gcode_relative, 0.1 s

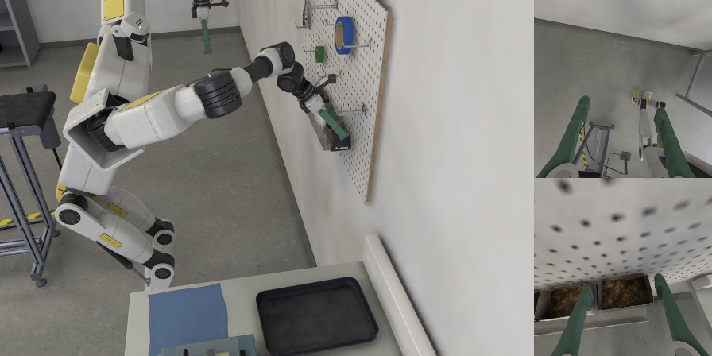R 792 -229 318, 64 0 -77, 0 -100 0, 118. L 395 371 404, 0 0 -100, 0 -100 0, 124. Camera 370 -1596 1152, 10 80 -59, 99 -15 -3

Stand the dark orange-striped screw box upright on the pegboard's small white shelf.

T1 G91 G1 X-14.0 Y-0.1 Z10.2 A0.1 B-0.1 C0.1 S124.0
